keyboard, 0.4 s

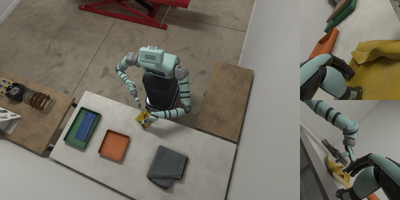R -255 1544 543, 22 75 -63, 24 -67 -71, 40, tips 12 13 105, 18 65 105, 4 66 105. L -200 1566 367, -2 100 -1, 95 2 30, 27, tips 13 -19 104, 17 -57 105, 4 -58 104. Base. Camera 1580, -9 93 36, 99 10 0

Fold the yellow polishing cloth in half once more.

L> a8 w3 e13 x1 thumb 0 1 1 middle 0 1 1
